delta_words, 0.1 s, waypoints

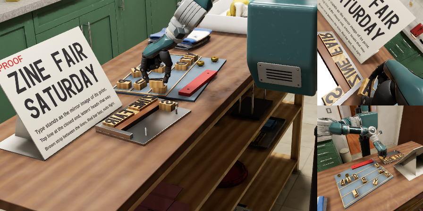R -34 583 1475, 0 100 0, -99 0 16, 23, tips 14 21 124, 15 73 125, 6 45 63, -10 43 56, -22 42 51. Base. Camera 664, -2 41 91, 100 5 0

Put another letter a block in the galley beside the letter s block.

R right 9 down 3 near 59 cw 18 close 15t502512498i501489498m500500500r500500500l501499501 B500500500
